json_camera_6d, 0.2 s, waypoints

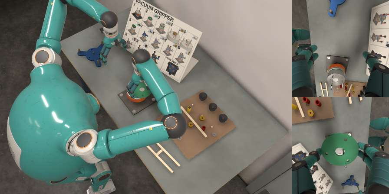R -18 -35 1310, 0 50 86, -87 43 -25, 87, tips 0 -54 145, 12 49 146, -12 50 146. L -156 -213 1421, 0 51 86, 77 -56 32, 116, tips 0 67 145, 12 -66 147, -12 -66 146. Base. Camera 1284, 0 -51 -86
{"right": {"position": [-0.018, -0.035, 1.310], "rotation": [0.495, 0.751, -0.437, -0.869, 0.429, -0.247], "gripper": 0.087, "thumb": [0.000, -0.054, 0.145], "index": [0.012, 0.049, 0.146], "middle": [-0.012, 0.050, 0.146]}, "left": {"position": [-0.156, -0.213, 1.421], "rotation": [-0.644, -0.659, 0.389, 0.765, -0.556, 0.324], "gripper": 0.116, "thumb": [0.000, 0.067, 0.145], "index": [0.012, -0.066, 0.147], "middle": [-0.012, -0.066, 0.146]}, "base": [0.000, 0.000, 0.000]}

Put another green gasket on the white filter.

{"right": {"position": [-0.033, -0.060, 1.330], "rotation": [0.496, 0.752, -0.434, -0.868, 0.431, -0.246], "gripper": 0.083, "thumb": [0.000, -0.052, 0.145], "index": [0.012, 0.048, 0.146], "middle": [-0.012, 0.049, 0.146]}, "left": {"position": [-0.156, -0.213, 1.420], "rotation": [-0.644, -0.658, 0.390, 0.765, -0.557, 0.323], "gripper": 0.116, "thumb": [0.000, 0.067, 0.145], "index": [0.012, -0.066, 0.147], "middle": [-0.012, -0.066, 0.147]}, "base": [0.000, 0.000, 0.000]}
